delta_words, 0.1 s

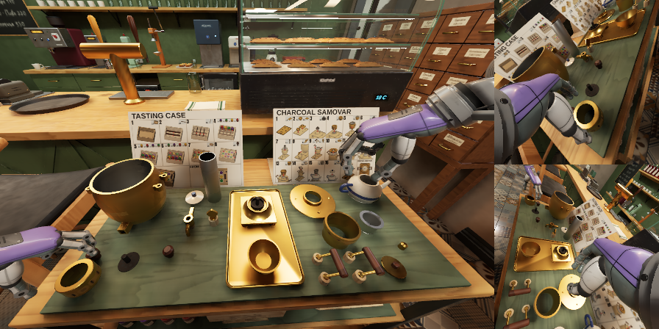R 237 215 260, 0 100 0, -85 0 53, 31, tips 15 24 124, 24 70 125, 6 70 125, -10 40 67. L -392 388 146, 0 100 0, -57 0 -82, 84, tips 15 3 124, 24 -96 126, 7 -96 125, -10 -40 66. Base. Head -8 37. Camera 476, 0 60 80, 100 0 0

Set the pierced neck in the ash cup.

R right 0 open 1t500499500i500500500m500500500r500500500 L right 1 down 10t500500500i500500500m500500500r500500499
